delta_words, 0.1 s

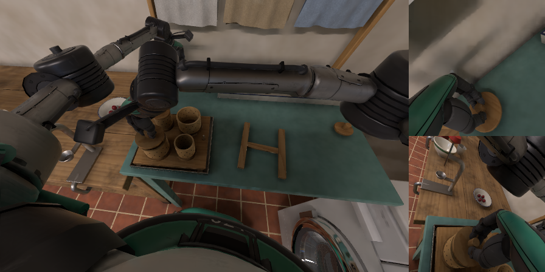R -153 307 218, -1 100 0, -78 0 62, 10, tips 15 34 124, 24 60 125, 6 58 125, -10 43 56, -22 42 51. L -127 400 676, 0 100 0, -19 0 -98, 10, tips 15 -32 124, 24 -57 126, 7 -56 125, -10 -43 56, -22 -42 51. Base. Head 14 52. Camera 431, -2 83 55, 100 2 0

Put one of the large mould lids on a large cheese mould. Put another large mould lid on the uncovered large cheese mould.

R down 5 close 10t501511497i498493497m500496498r500500500l501499500 L right 0 close 10t501487496i498509497m499504499r500500500l501500500 B500500500 E500500
